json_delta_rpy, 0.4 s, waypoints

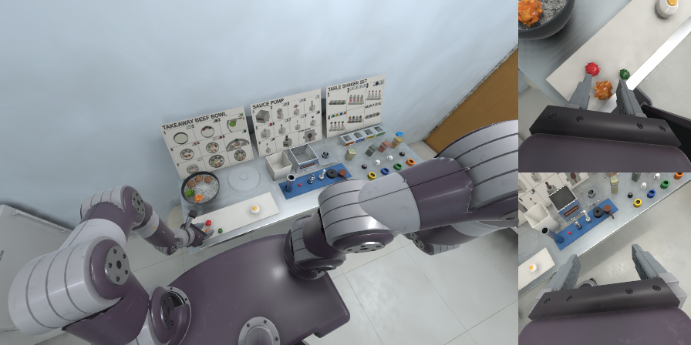R 102 -492 301, 58 -32 -75, -48 -88 1, 94. L 339 86 53, 31 -45 -84, -82 -57 0, 46. Base. Camera 6 -29 885, 52 -21 -83, -38 -92 0

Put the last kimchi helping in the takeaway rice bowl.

{"right": {"position": {"x": 0.2, "y": 0.1, "z": 0.0}}, "left": {"position": {"x": -0.8, "y": -0.3, "z": -24.1}, "rotation": {"roll": 0.0, "pitch": 0.0, "yaw": 0.5}}}
